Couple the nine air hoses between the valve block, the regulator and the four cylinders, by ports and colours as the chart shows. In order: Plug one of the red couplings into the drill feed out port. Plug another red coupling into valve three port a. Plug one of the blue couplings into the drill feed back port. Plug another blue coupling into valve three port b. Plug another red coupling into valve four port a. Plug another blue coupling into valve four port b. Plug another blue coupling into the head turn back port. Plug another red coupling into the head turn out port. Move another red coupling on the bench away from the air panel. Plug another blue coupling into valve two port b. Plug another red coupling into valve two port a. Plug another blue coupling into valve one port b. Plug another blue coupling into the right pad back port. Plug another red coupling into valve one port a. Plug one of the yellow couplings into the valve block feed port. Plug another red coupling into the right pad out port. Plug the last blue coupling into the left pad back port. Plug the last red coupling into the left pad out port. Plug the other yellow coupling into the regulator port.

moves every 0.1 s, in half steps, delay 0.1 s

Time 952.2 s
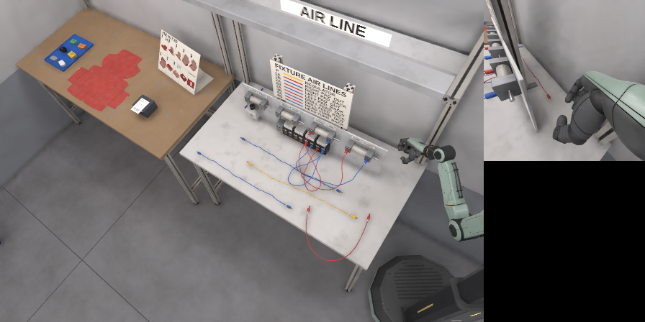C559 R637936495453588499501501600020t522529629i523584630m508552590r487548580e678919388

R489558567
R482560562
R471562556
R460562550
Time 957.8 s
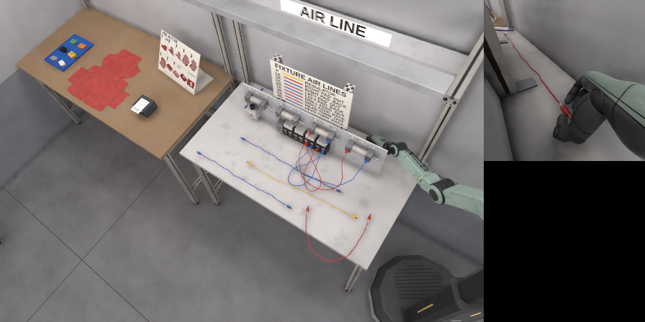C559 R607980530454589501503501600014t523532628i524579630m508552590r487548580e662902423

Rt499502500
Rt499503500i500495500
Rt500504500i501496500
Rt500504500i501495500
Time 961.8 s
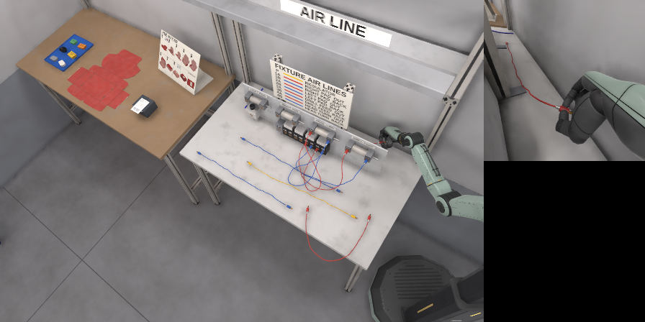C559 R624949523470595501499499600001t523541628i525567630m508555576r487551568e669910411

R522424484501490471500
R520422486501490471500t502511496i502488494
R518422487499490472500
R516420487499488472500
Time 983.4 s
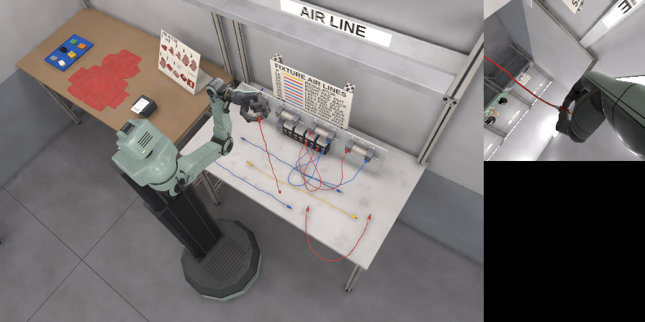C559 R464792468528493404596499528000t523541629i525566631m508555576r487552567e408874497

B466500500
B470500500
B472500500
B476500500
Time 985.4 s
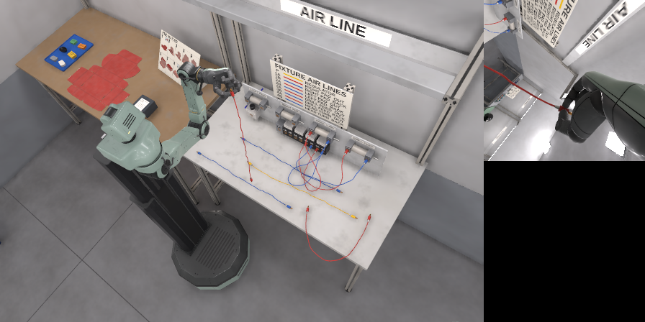C559 R438792507547493412588499547000t523541629i525566631m508555576r487552567e377874524

B500500557
R498498500 B500500560
B500500563
B501499565
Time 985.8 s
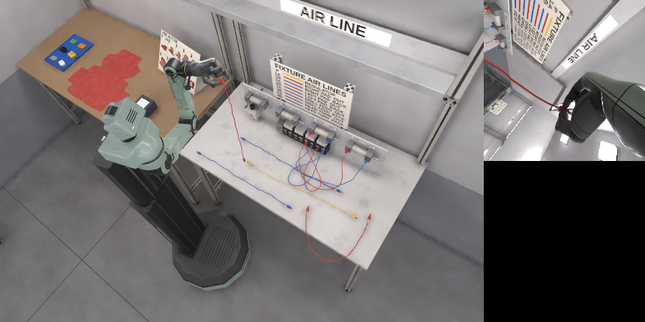C559 R426792525563493422578499563000t523541629i525566631m508555576r487552567e363874531

B501499567
B500499568
B500499568
R498500500500498500500 B500499567
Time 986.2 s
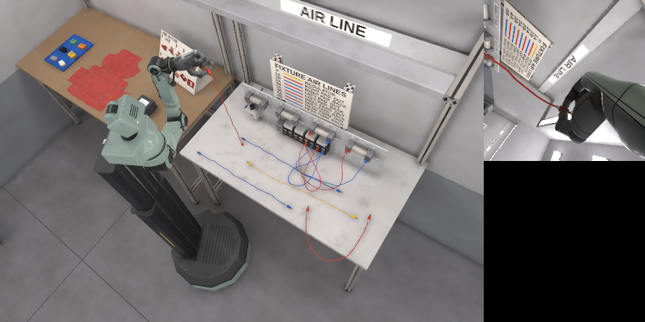C559 R408792543577493437563499578000t523541629i525566631m508555576r487552567e346874535

B500499567
B500499565
B500499564
R502500498 B500499562
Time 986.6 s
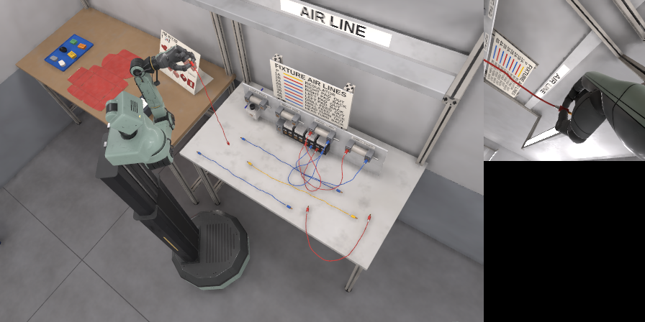C559 R388792557589493455545500589000t523541629i525566631m508555576r487552567e328874536

B501499558
B501499555
B500499552
B500499547
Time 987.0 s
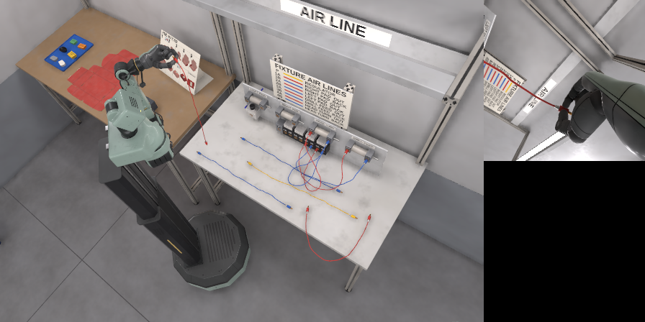C559 R369792565595493471529500596000t524541629i525566631m508555576r487552567e314874534

B501499542
B501499537
R504500499 B500499532
B500499526
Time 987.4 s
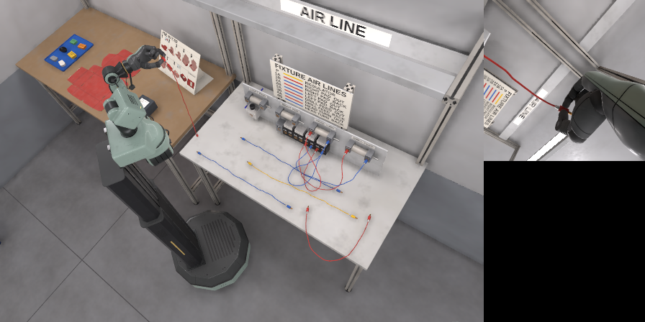C559 R356792568598493482518499598000t524541629i525566631m508555576r487552567e304874531

B500499519
R502500498500502500500 B501499514
B501499508
hold
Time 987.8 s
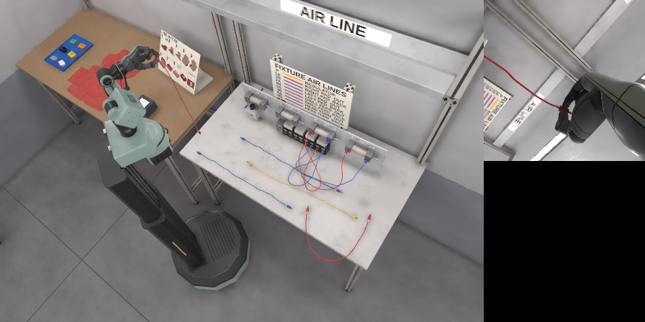C559 R351792569599493486514499599000t524541629i525566631m508555576r487552567e301874530

hold
R500498500
hold
hold
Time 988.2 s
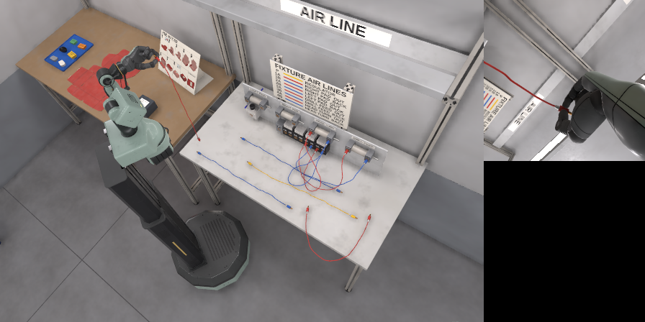C559 R351792569599493486514499599000t524541629i525566631m508555576r487552567e301874530

hold
B500500500
hold
hold
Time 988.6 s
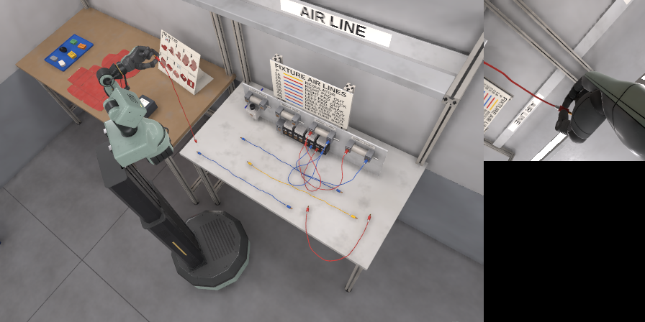C559 R351792569599493486514500599000t524541629i525566631m508555576r487552567e301874530

hold
hold
hold
hold
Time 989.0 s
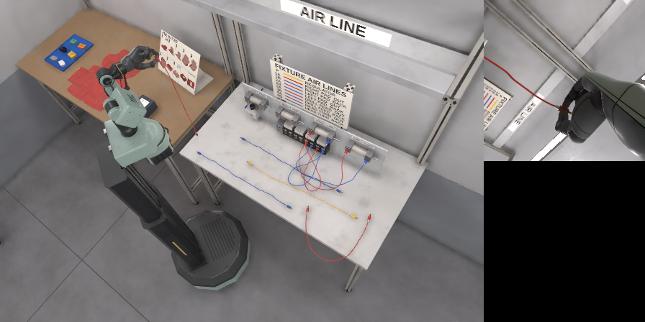C559 R351792569599493486514500599000t524541629i525566631m508555576r487552567e301874530

hold
hold
hold
hold
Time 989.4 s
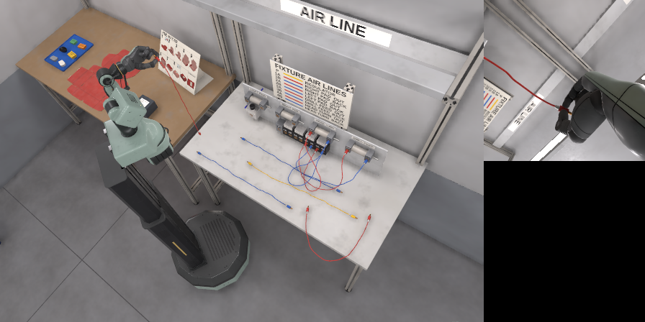C559 R351792569599493486514500599000t524541629i525566631m508555576r487552567e301874530

hold
hold
hold
hold
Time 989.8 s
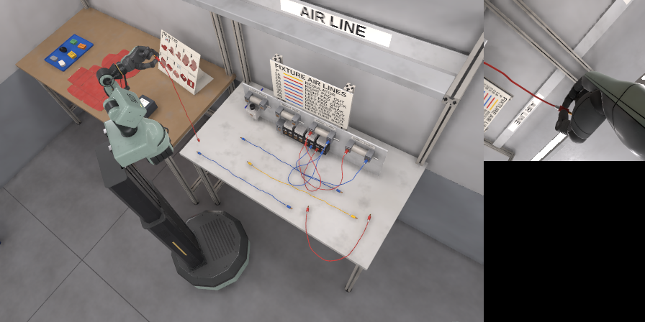C559 R351792569599493486514500599000t524541629i525566631m508555576r487552567e301874530

hold
hold
hold
hold
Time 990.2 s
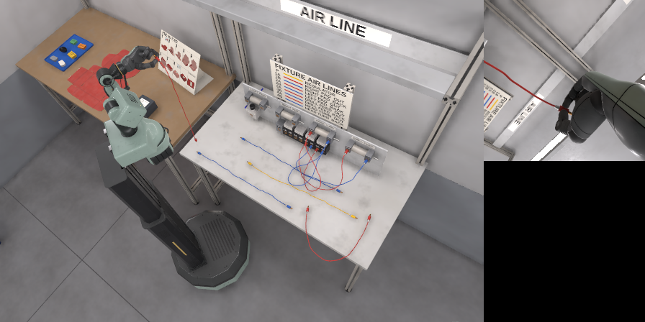C559 R351792569599493486514500599000t524541629i525566631m508555576r487552567e301874530

hold
hold
hold
hold
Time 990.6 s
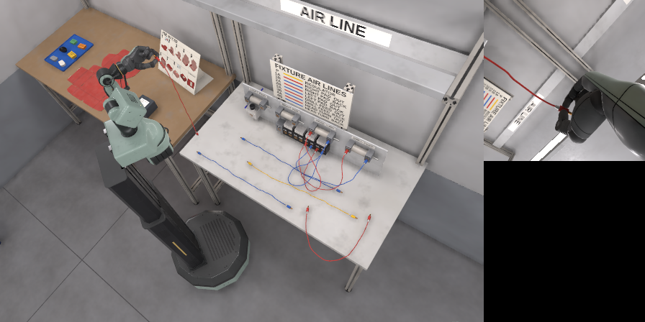C559 R351792569599493486514500599000t524541629i525566631m508555576r487552567e301874530

hold
hold
hold
hold
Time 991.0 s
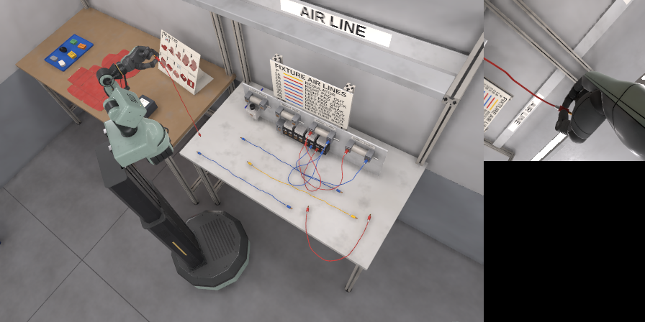C559 R351792569599493486514500599000t524541629i525566631m508555576r487552567e301874530

hold
hold
hold
hold
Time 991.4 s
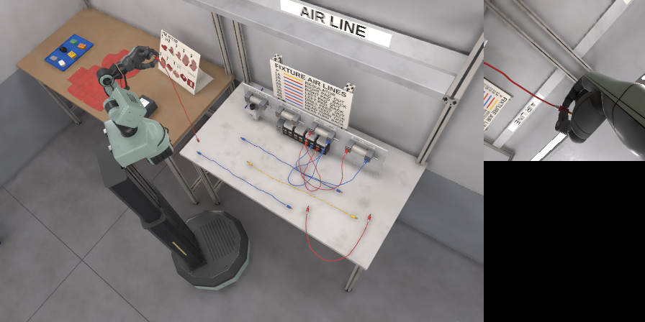C559 R351792569599493486514500599000t524541629i525566631m508555576r487552567e301874530

hold
hold
hold
hold
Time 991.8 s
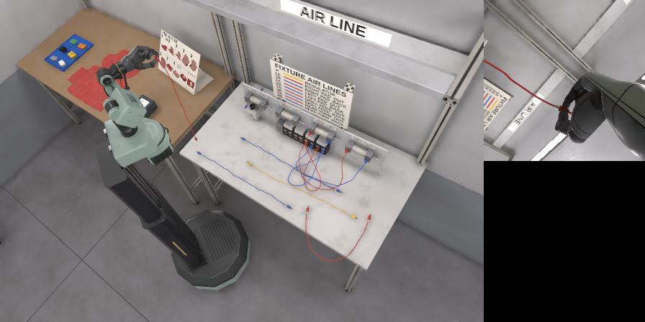C559 R351792569599493486514500599000t524541629i525566631m508555576r487552567e301874530

hold
hold
hold
hold
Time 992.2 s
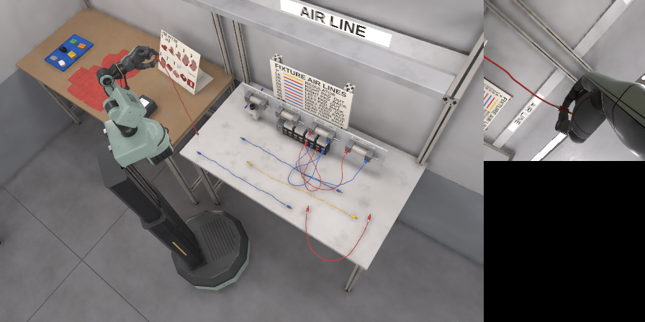C559 R351792569599493486514500599000t524541629i525566631m508555576r487552567e301874530

hold
hold
hold
hold
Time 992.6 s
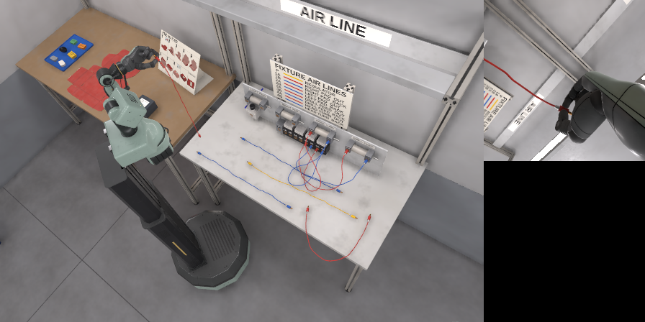C559 R351792569599493486514500599000t524541629i525566631m508555576r487552567e301874530

hold
hold
hold
hold
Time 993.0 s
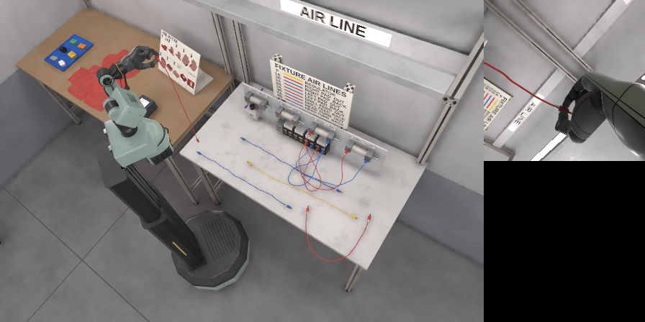C559 R351792569599493486514500599000t524541629i525566631m508555576r487552567e301874530

hold
hold
hold
hold
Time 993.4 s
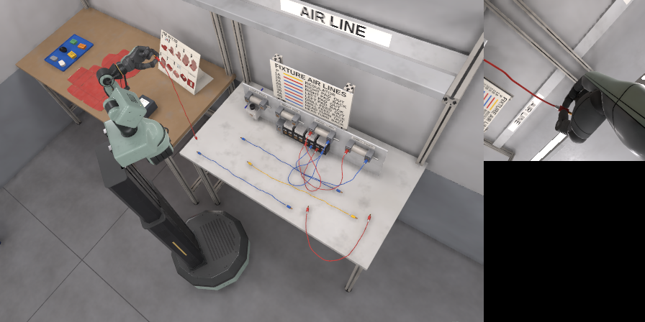C559 R351792569599493486514500599000t524541629i525566631m508555576r487552567e301874530

hold
hold
hold
hold
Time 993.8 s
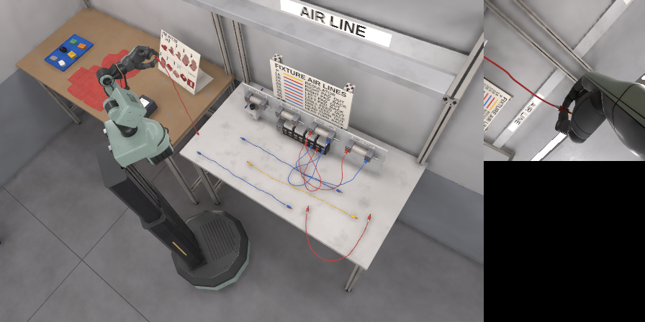C559 R351792569599493486514500599000t524541629i525566631m508555576r487552567e301874530

hold
hold
hold
hold
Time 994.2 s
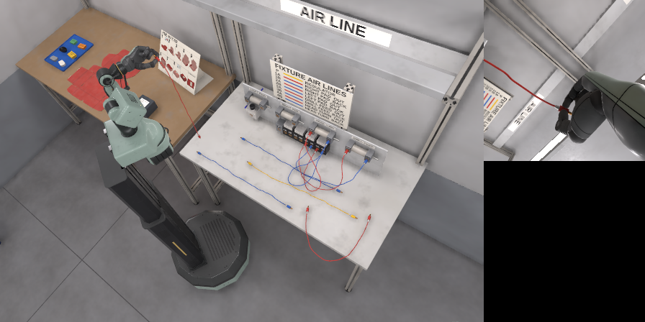C559 R351792569599493486514500599000t524541629i525566631m508555576r487552567e301874530

hold
R500510500500502502500
R502524502500504502500
R503540504500506502500
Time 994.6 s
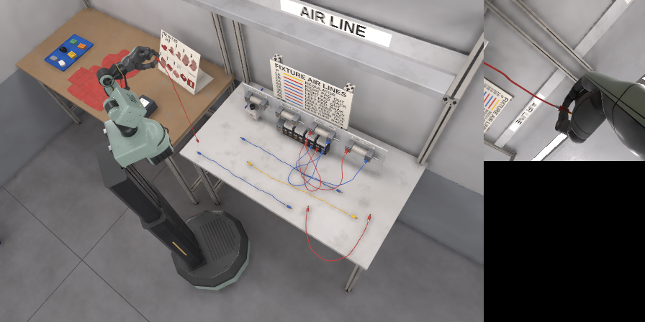C559 R351794569599494485515500599000t524541629i525566631m508555576r487552567e302876529

R503552504501510504500
R505564505501514508500
R509570507502516510500t500506497i501494496
R520564501503520508500t500508497i501493496
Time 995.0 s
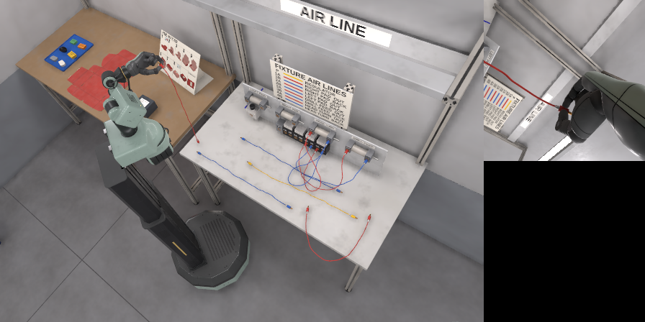C559 R352808570597499475525499597000t523541629i525566631m508555576r487552567e307883527

R535554492503524506500t501509496i502492495
R552540481501526506500t501510495i502491494
R562528471501524506500t501511495i502489494
R565522466503520506500i502489493
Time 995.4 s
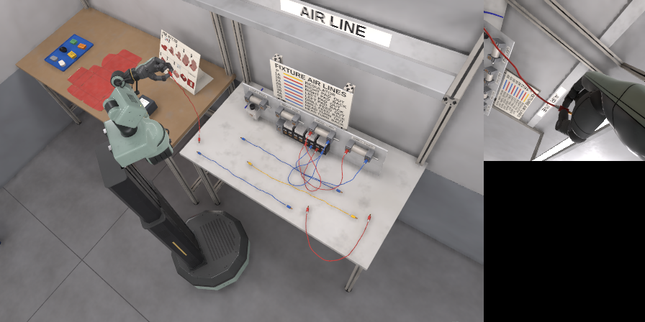C559 R362818565590503457543499590000t524541629i525566631m508555576r487552567e316888527

R565518464503518504500
R563516463501518504500
R563520465501518504500
R561524465503518504500
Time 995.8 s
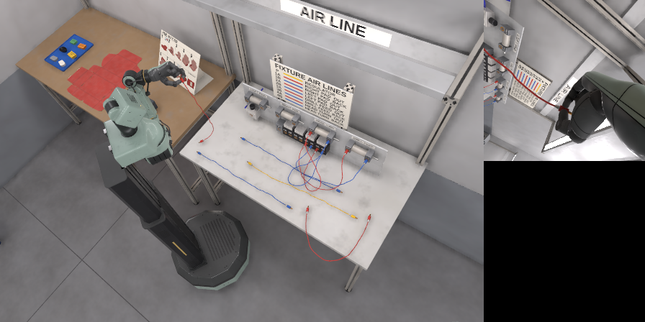C559 R376822556583506445555499584000t524542629i525566631m508555576r487552567e325891527

R557530464503518504500t501509495i502490494
R554536462502516502500t501510495i502489494
R552542463502512502500t501511494i502489493
R550544463503512504500t501511495
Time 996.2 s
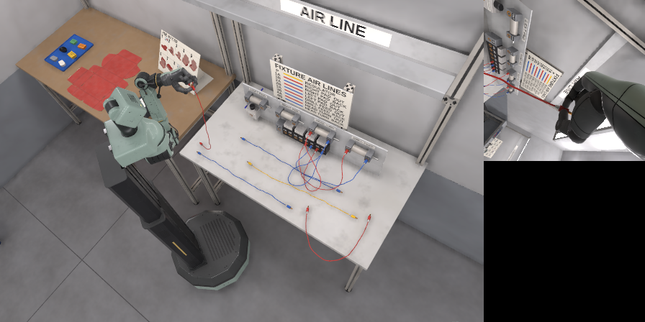C559 R388831547576509436565499576000t524542629i525566631m508555576r487552567e335898523

R548546463503512504500
R547548466502512502500
R545550466502512502500
R543552466503512504500
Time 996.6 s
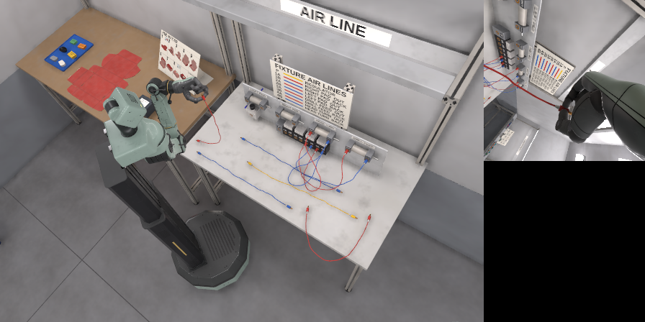C559 R398842539569511429572499570000t524542629i525566631m508555576r487552567e343905516

R543552466503512504500
R543552466503510504500
R543550468503510504500
R543550466505508503500
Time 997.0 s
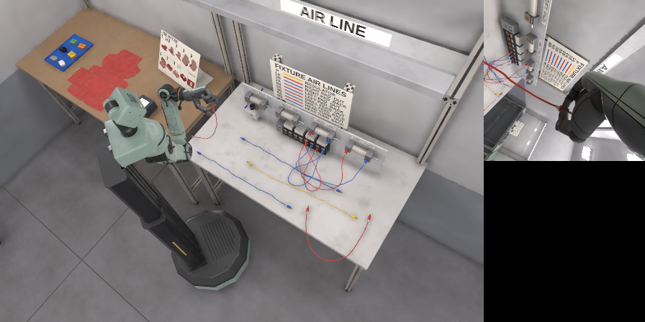C559 R408853531562514423578499563000t524542629i525566631m508555576r487552567e350910506

R543550466507504505500
R543550466507502505500
R541552467505502505500
R541554467505502505500
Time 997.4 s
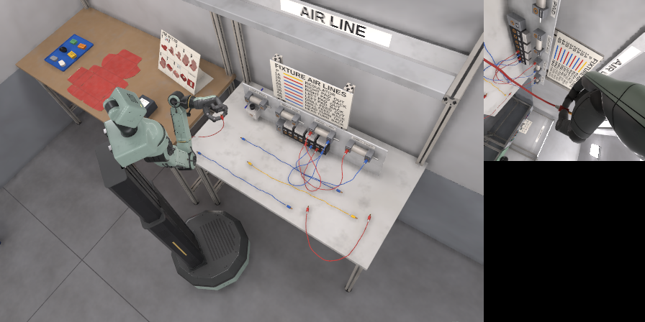C559 R417865524559520422580500560000t524542629i525566631m508555576r487552567e354915495

R539556467507502505500
R539556467507502505500
R539554467507502505500
R539554467507502505500
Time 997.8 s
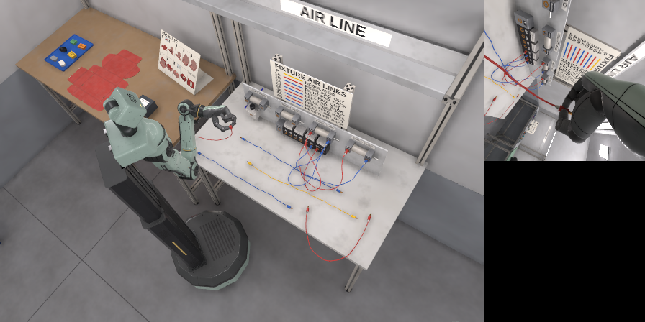C559 R426878516557525422581500558000t524542629i525566631m508555576r487552567e356919483

R539556467507502503500
R539556467507502503500
R539556467509502507500
R537554467514500510500
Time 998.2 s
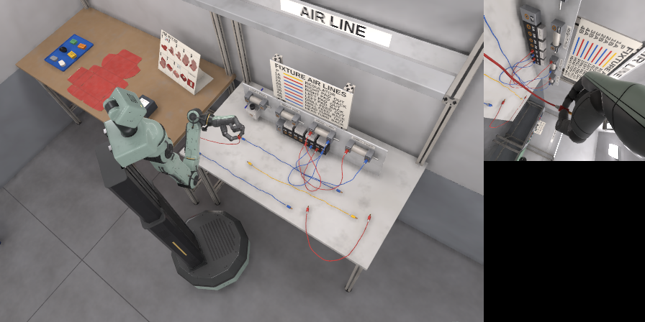C559 R435891508554532422583499556000t524542629i525566631m508555576r487552567e356921472

R537554467520498513500
R537554467523498516500
R537554467523498516500
R539552467525500516500
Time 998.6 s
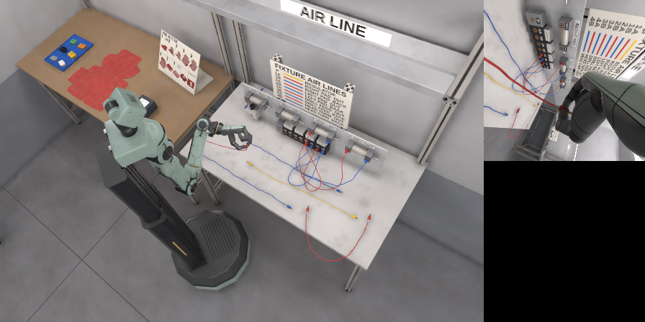C559 R443904501549550428583500556000t524542629i525566631m508555576r487552567e354921464

R537552467525498516500
R535550468525496518500
R533546470525496518500
R531540470525494518500
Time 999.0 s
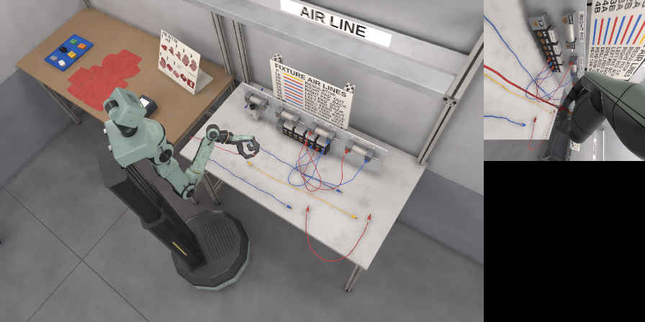C559 R450917494541569440582500557000t524542629i525566631m508555576r487552567e352921460

R531540470525494518500
R531540470525494518500
R530540473525494518500
R530540473525496518500
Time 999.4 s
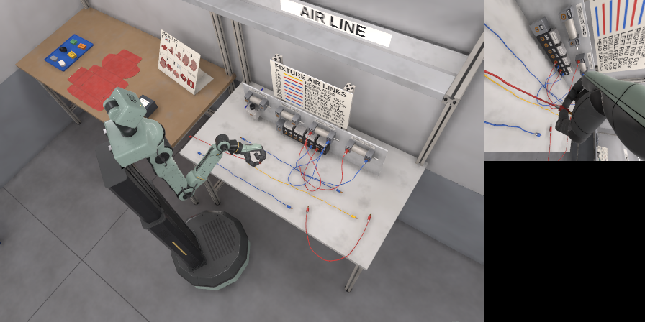C559 R456927489532584457579501561000t524542629i525566631m508555576r487552567e351921460

R530540475525496518500
R528538477523494518500
R528538477522492521500
R528538477522490521500
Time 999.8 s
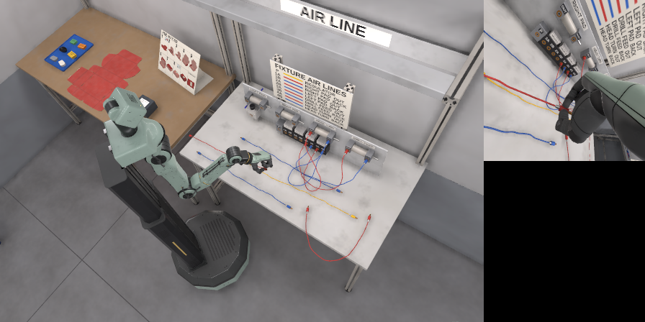C559 R462936484520595475576501565000t524542629i525566631m508555576r487552567e357921461

R528538477522490521500
R527538477520492521500
R527538477520492521500
R528538477522492521500
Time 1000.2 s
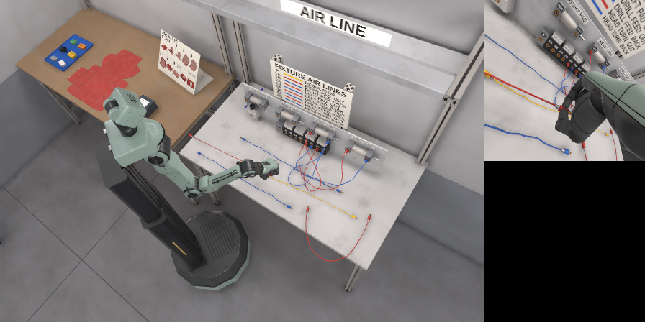C559 R467946480505600492571502570000t524542629i525566630m508555576r487552567e367920460

R532540476522492521500
R534542474520492521500
R534544474520492521500
R534546474519492519500
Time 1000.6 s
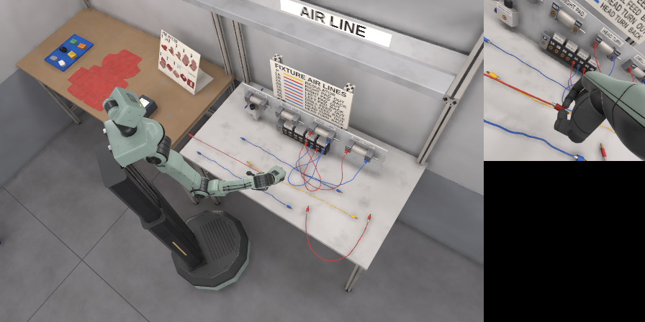C559 R473955476489599508566501575000t525541630i525566630m508555576r487552567e380917456

R527552479518490519500
R522552484515490518500
R518548489511492514500
R519546491508494513500
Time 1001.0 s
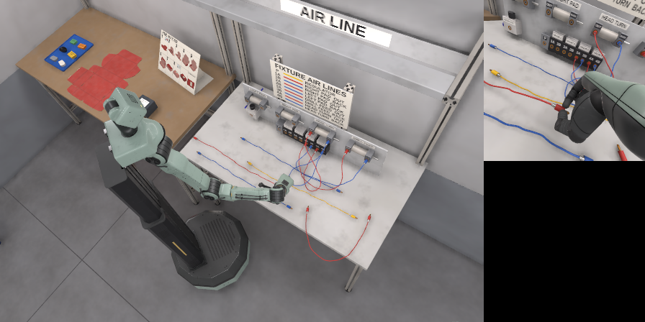C559 R477967472474595519560500580000t525541630i525566630m508555576r487552567e394912451

R519544491508494513500
R517540491508494511500
R515536491506494509500t498512493
R511532492505496507500
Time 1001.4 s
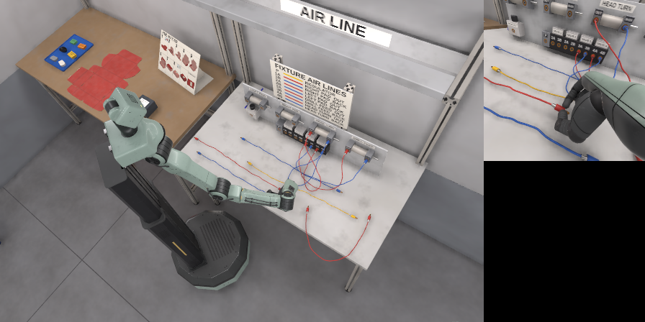C559 R480976471464590523556501583000t524541630i525566630m508555576r487552567e407904448

R509526494505496505500
R506516497
R504506497500500500500
Rt500510495i502491495
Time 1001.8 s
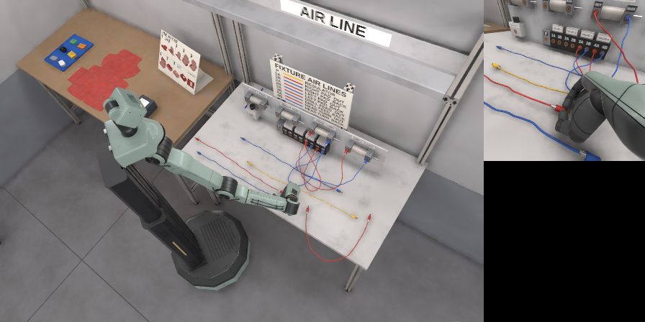C559 R482980470461589525554500584000t523541629i525566630m508555576r487552567e414899446

Rt499506497i501494497
Ri501495497
Rt499505497
Rt500502499i501498499
